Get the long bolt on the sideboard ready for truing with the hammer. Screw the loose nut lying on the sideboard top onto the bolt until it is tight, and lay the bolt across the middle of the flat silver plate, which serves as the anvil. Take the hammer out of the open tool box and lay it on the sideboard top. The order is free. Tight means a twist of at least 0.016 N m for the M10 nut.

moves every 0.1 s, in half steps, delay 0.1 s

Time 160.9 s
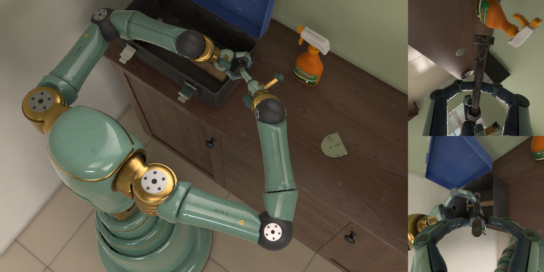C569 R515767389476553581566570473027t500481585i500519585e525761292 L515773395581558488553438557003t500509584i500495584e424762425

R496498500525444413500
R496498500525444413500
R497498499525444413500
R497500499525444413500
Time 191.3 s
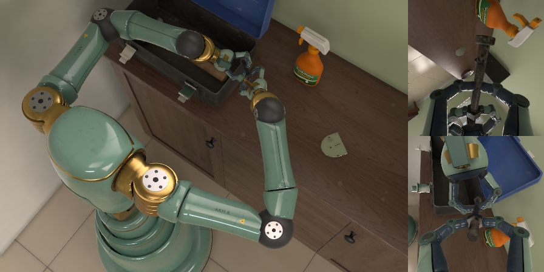C569 R515768390477553582572452551012t500487584i500510584e525762294 L515773395581558488553437557003t500509584i500495584e424762425

R495498498476556586500
R496500497475556587500
R497498499475556587500
R496498500476556586500
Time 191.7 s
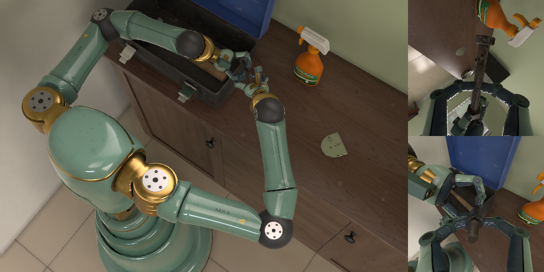C569 R515768390477553582597517516012t500487585i500510584e525762294 L515773395581558488553437557003t500509584i500495584e424762425

R496498500476556586500e502490504
R497498499475556587500
R497498499475556587500
R496498500478552581500t500505497i500492496
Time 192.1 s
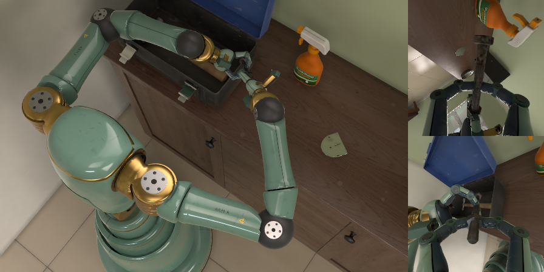C569 R515768390477553582563572471012t500487585i500510584e525761293 L515773395581558488553438557003t500509584i500495584e424762425

R496496500486532551500t500502499i500497499
R497498499495512518500t500499500i500501500
R497498499t500497500i500503500
Rt500495500i500504500
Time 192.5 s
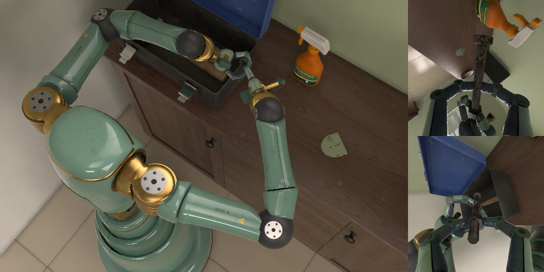C569 R515768390477552582532584455015t500486585i500511584e525761293 L515773395581558488553438557003t500509584i500495584e424762425

Rt500494500i500507500
Rt500497500
hold
hold
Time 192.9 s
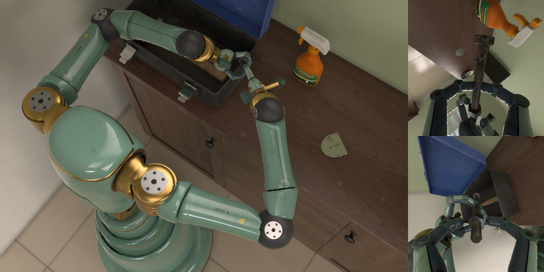C569 R515768390477552582532584455026t500480585i500518584e525761293 L515773395581558488553438557003t500509584i500495584e424762425

R496498500510476464500
R497498499521452426500
R497498499525444413500
R497498499524444411500
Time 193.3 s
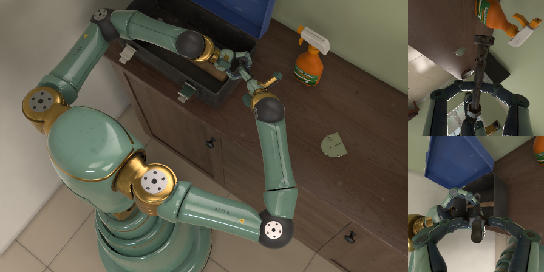C569 R515768390477553582567569475027t500481585i500519584e525761293 L515773395581558488553438557003t500509584i500495584e424762425

R496498500524444411500
R496498500525442413500
R497498499525442413500
R497498499524444411500
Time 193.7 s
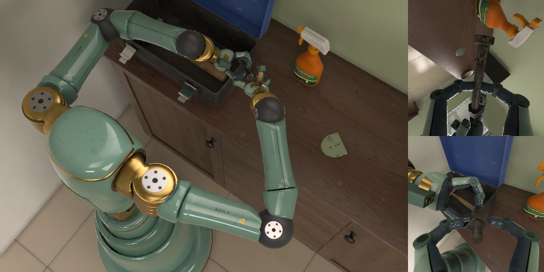C569 R515768390476552582597513520027t500481585i500519584e525762294 L515773395581558488553438557003t500509584i500495584e424762425

R496500500524444411500
R496498500524442411500
R497498499525442413500
R497498499527444412500e500498500
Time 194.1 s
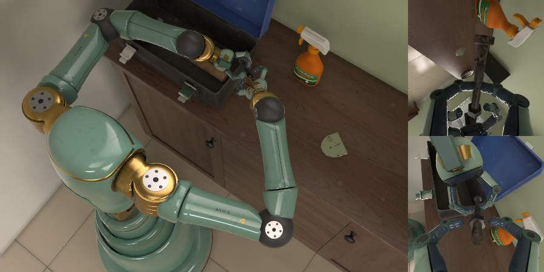C569 R515768390476553581566448553027t500481585i500519584e525763294 L515773395581558488553438557003t500509584i500495584e424762425

R497498499527444412500
R497498499524444411500
R497500499524444411500
R497498499524442411500
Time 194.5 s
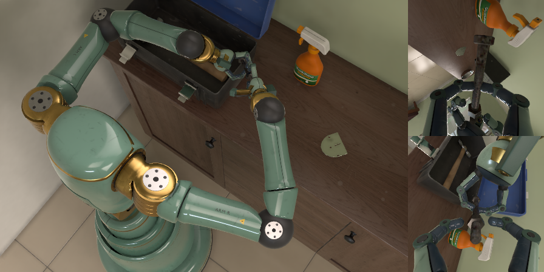C569 R515768390477553582495415553027t500481585i500519584e525763294 L515773395581558488553438557003t500509584i500495584e424762425

R496496500525442413500
R496498500525444413500
R497498499524444411500
R497498499524444411500
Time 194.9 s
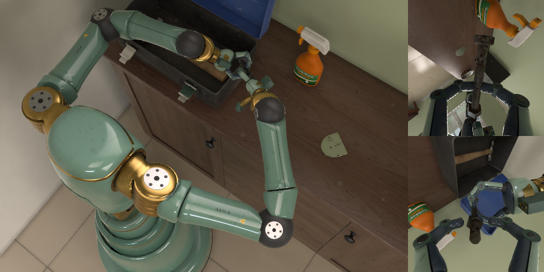C569 R515768390476553582426436520027t500481585i500519584e525763294 L515773395581558488553438557003t500509584i500495584e424762425

R497498499525442413500
R496498500527442412500
R496498500527444412500e501498502
R497498499524444411500
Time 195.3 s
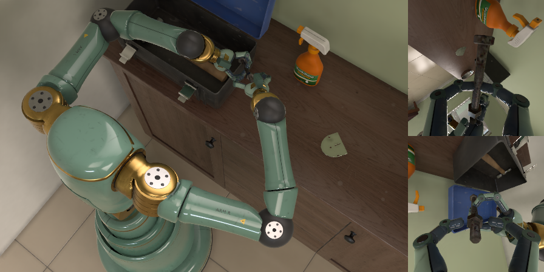C569 R515768390476552582404496474027t500481585i500519584e525764295 L515773395581558488553438557003t500509584i500495584e424762425

R497498499524444411500
R497500499523446418500t500507499i500495500
R496498500516466448500
Rt500505500i500495500
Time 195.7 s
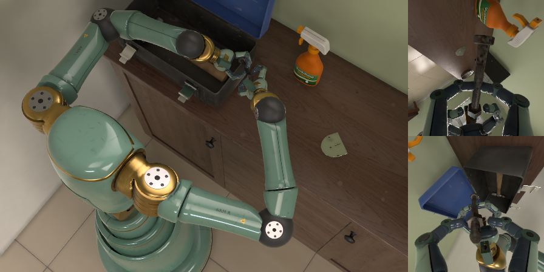C569 R515768390476553581436555446022t500484584i500517585e525764295 L515773395581558488553438557003t500509584i500495584e424762425

Ri500495500
R497498499498504505500t500496500i500495500
R497498499488524536500i500495500
R497500499480546569500t500501499i500498499
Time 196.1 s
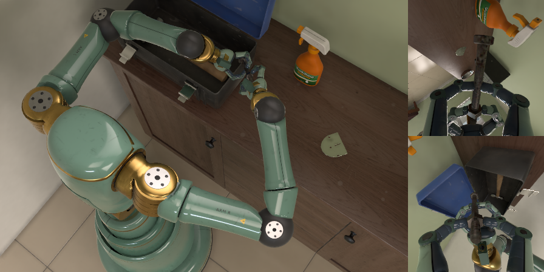C569 R515768390476553581434553446016t500485584i500512585e525764295 L515773395581558488553438557003t500509584i500495584e424762425

R497500499476554584500t500505498i500495497
R497498499475556587500t500508496i500491494
R496498500475556587500t500506497
R496498500475556587500t500507497i500489494
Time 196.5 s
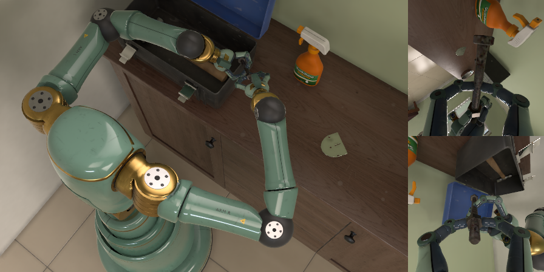C569 R515768390476553581403492477013t500486583i500510584e525764295 L515773395581558488553438557003t500509584i500495584e424762425

R497498499475558587500
R497498499473558588500
R497498499473556588500e502492504
R497498499475556587500
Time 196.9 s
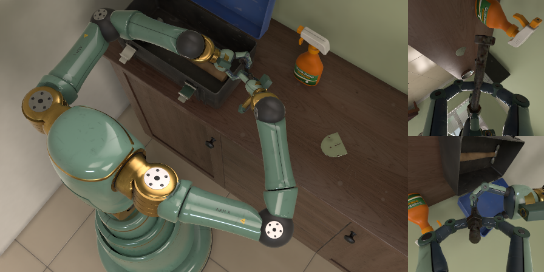C569 R515768390476553581429433523013t500487584i500511584e525764295 L515773395581558488553438557003t500509584i500495584e424762425

R497498499475558587500
R497500499475558587500
R497500499475556587500
R495498498476556589500
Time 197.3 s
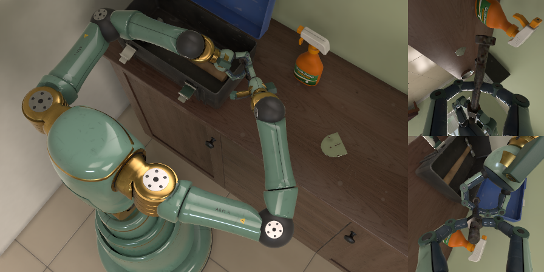C569 R515768390476553582499416554012t500487584i500510584e525763294 L515773395581558488553437557003t500509584i500495584e424762425

R495498498475556587500
R497498499475556587500
R497498499473556588500
R496498500473558588500
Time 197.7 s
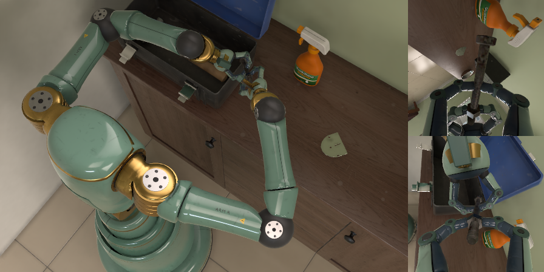C569 R515768390476552582570451552012t500487584i500510584e525763294 L515773395581558488553437557003t500509584i500495584e424762425

R496498500475558587500t500508496
R496498497475556587500
R496498497475556587500
R497498499475558587500e501492497
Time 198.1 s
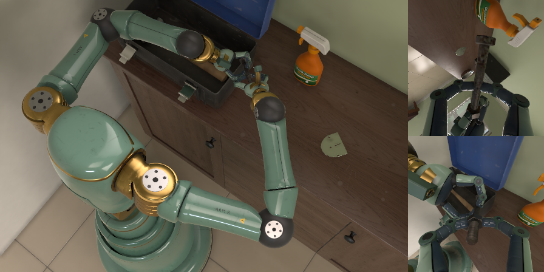C569 R515768390476553581597517518012t500487585i500510584e525762294 L515773395581558488553437557003t500509584i500495584e424762425

R496498500475558587500
R496498500476556589500
R496498500476556589500
R497498499477552582500t500506497i500492497
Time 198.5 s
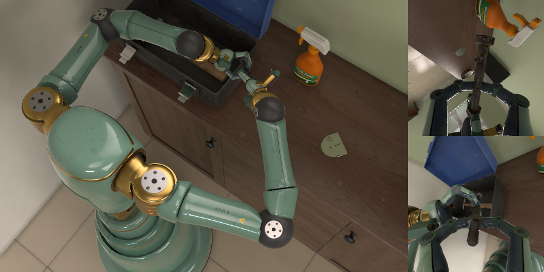C569 R515768390476552582563572472012t500487584i500510584e525761294 L515773395581558488553437557003t500509584i500495584e424762425

R497498499484532550500t500502499i500497499
R497498499493512519500t500499500i500501500
Rt500497500i500503500
Rt500495500i500504499
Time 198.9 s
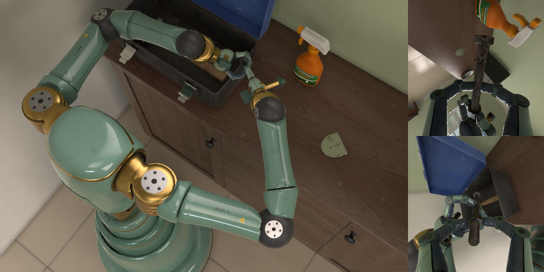C569 R515768390476553582531584455015t500486585i500512585e525761294 L515773395581558488553438557003t500509584i500495584e424762425

Rt500494500i500507500
Rt500497500
hold
Ri500501500
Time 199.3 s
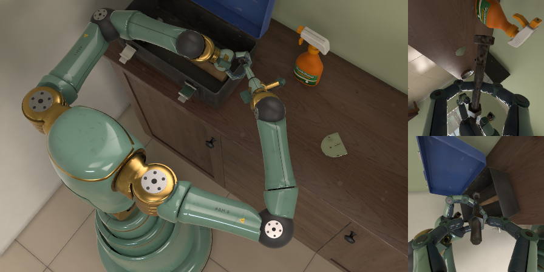C569 R515768390476553582531584455026t500481585i500518585e525761294 L515773395581558488553438557003t500509584i500495584e424762425

R496498500501496493500
R496498500511476462500
R497498499522454430500
R497498499526444415500
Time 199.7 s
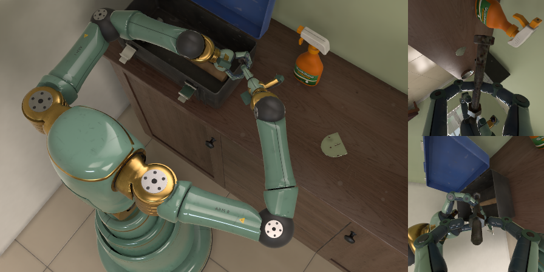C569 R515768390476553581552578465027t500481585i500518585e525761294 L515773395581558488553438557003t500509584i500495584e424762425

R497498499526444410500
R496498500526444410500
R496498500526442410500
R497500499526442410500
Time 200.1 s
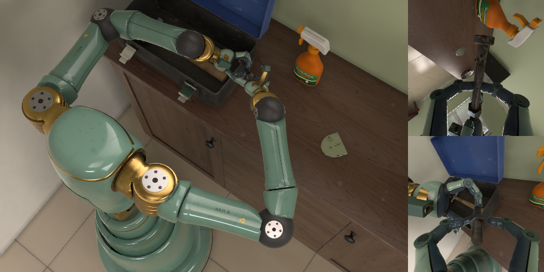C569 R515768390476552582595528510026t500481585i500518585e525762294 L515773395581558488553438557003t500509584i500495584e424762425

R497498499527444412500
R497498499524444411500e502498504
R497498499526442410500
R497498499526442410500
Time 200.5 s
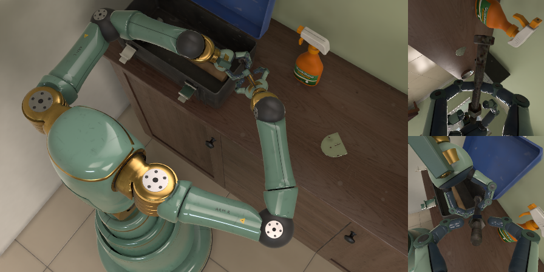C569 R515768390476553582578461548026t500481585i500518585e525762294 L515773395581558488553438557003t500509584i500495584e424762425

R497498499526442410500
R496498500526442410500
R496498500526444410500
R497498499526444410500
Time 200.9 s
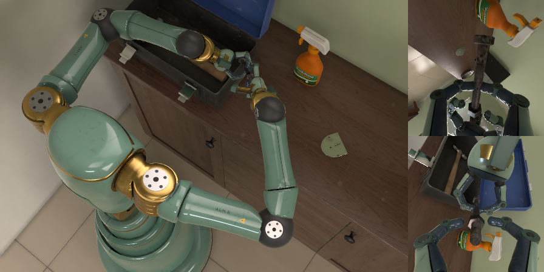C569 R515768390476552582511418556026t500481585i500518585e525763294 L515773395581558488553438557003t500509584i500495584e424762425

R497498499526442410500
R496498500526442410500
R496498500526444410500
R497498499526444410500e501498502
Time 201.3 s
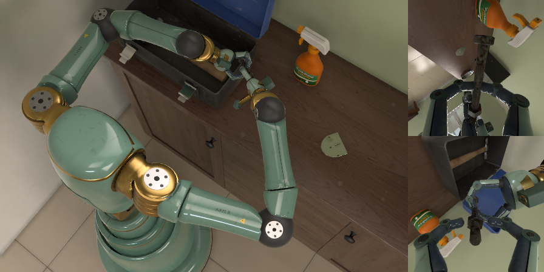C569 R515768390476552582437428527026t500481585i500518585e525764294 L515773395581558488553438557003t500509584i500495584e424762425

R497498499524442411500
R497498499524442411500
R496500500526444410500
R496498500526444410500
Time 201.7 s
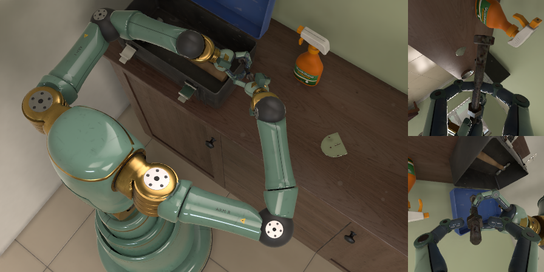C569 R515768390476553582403484482026t500481585i500518585e525764295 L515773395581558488553438557003t500509584i500495584e424762425

R496498497526442410500
R497498499526442410500
R497498499525448417500t500506499i500495500
R496498500516468448500
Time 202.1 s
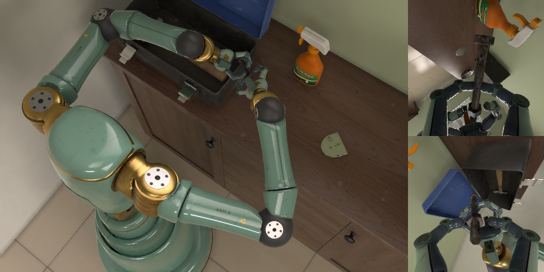C569 R515768390476552582431550448026t500481585i500518585e525765295 L515773395581558488553438557003t500509584i500495584e424762425

Rt500504500i500495500
R497498499501498497500t500502500i500495500
R497500499498504505500i500495500
R497500499488524536500t500499500i500495500
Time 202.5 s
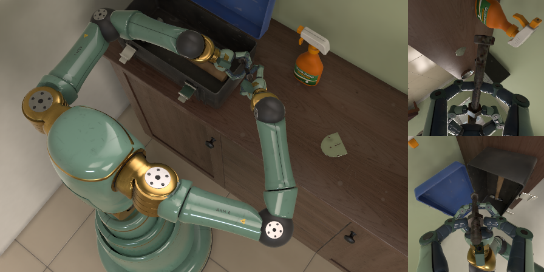C569 R515768390476552582444561445015t500486584i500512585e525765295 L515773395581558488553438557003t500509584i500495584e424762425

R496498500480544571500t500500499i500497498
R496498500476554586500t500504497i500494496e501492502
R497498499475556587500t500507496i500491494
R497498499473556588500i500492495
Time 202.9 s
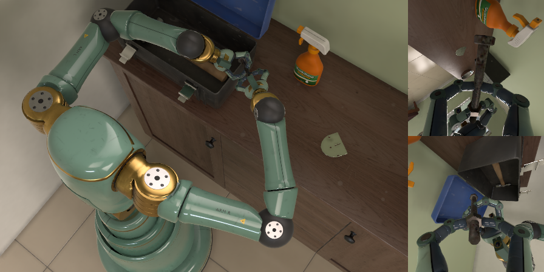C569 R515768390476552582408515464013t500486584i500510584e525764294 L515773395581558488553438557003t500509584i500495584e424762425

R497498499474556590500t500507497i500490495
R497498499474556590500
R497498499473556588500
R497498499475556587500
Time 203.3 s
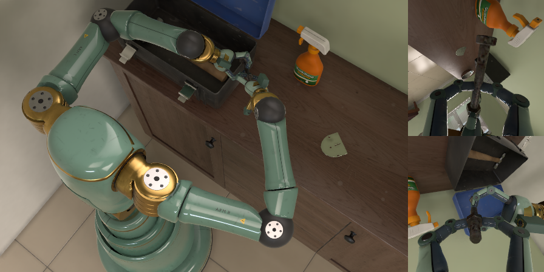C569 R515768390476552582415448507012t500487584i500510584e525764294 L515773395581558488553437557003t500509584i500495584e424762425

R496498500475558587500
R496500500473558588500
R497500499474556590500
R497498499476556589500
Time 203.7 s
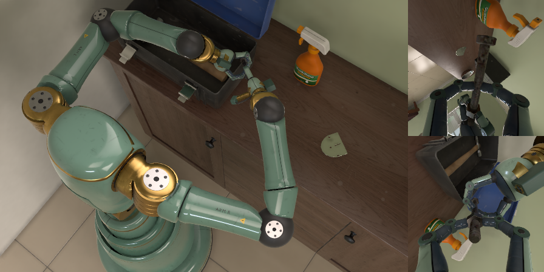C569 R515768390476552582475415547013t500487584i500511584e525763294 L515773395581558488553437557003t500509584i500495584e424762425

R496498497475556587500
R495500498473556588500
R496500500474556590500e502490504
R497498499474556590500
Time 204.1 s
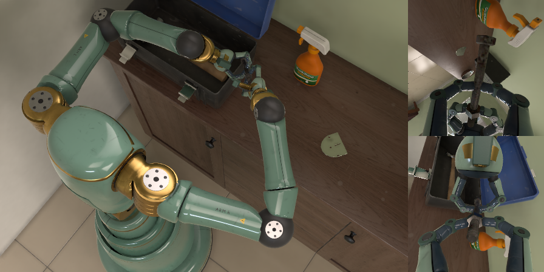C569 R515768390476552582551435557012t500487584i500510584e525763294 L515773395581558488553437557003t500509584i500495584e424762425

R497498499475556587500
R496498500475556587500
R496498500473556588500
R496498500474558590500
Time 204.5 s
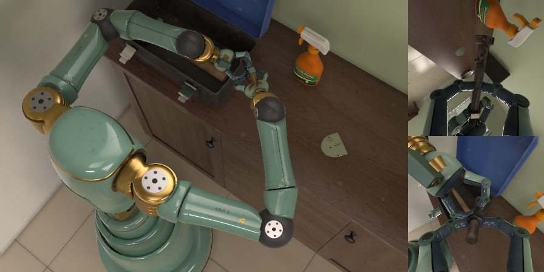C569 R515768390476552582595496531012t500487584i500510584e525762294 L515773395581558488553437557003t500509584i500495584e424762425

R497498499476558589500
R496498497475556587500
R496498500473556588500
R496498500474556590500
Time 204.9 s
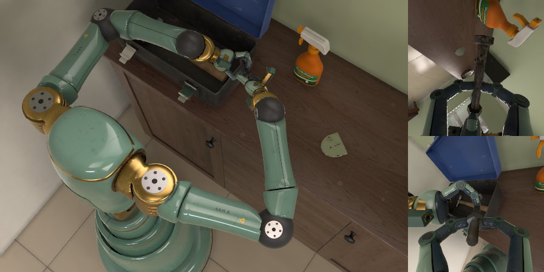C569 R515768390476552582579559486012t500487584i500510584e525761294 L515773395581558488553438557003t500509584i500495584e424762425

R497498499477552582500t500505497i500492496
R497498499484534552500t500502499i500497499
Rt500499500i500501500
R496498500499502503500t500497500i500503500
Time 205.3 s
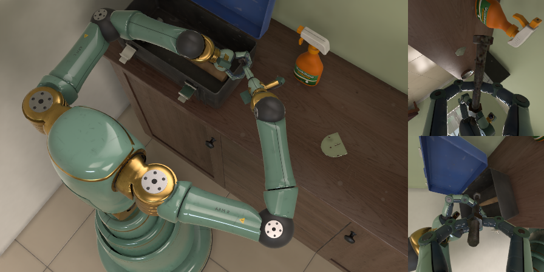C569 R515768390476552582535583457013t500487584i500511584e525761294 L515773395581558488553438557003t500509584i500495584e424762425

Rt500495500i500505500
Rt500494500i500507500
Rt500497500
R497498499i500503500
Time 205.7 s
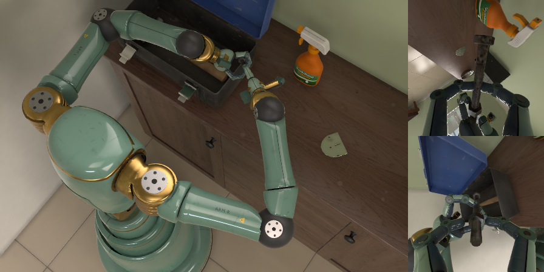C569 R515768390476552582535583457025t500481584i500517584e525761294 L515773395581558488553438557003t500509584i500495584e424762425

hold
R497498499502496495500
R497498499512476464500
R497498499520456431500
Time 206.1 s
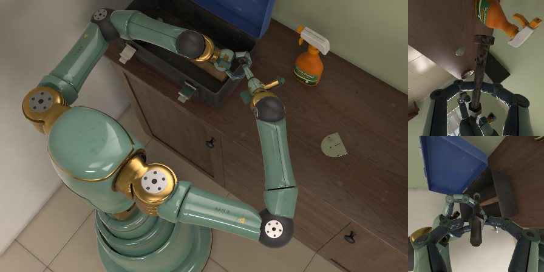C569 R515768390476552582540582460026t500481584i500518584e525761294 L515773395581558488553438557003t500509584i500495584e424762425

R496498500524446416500
R496498500526444410500
R497498499526444410500
R497498499525444413500e502494504
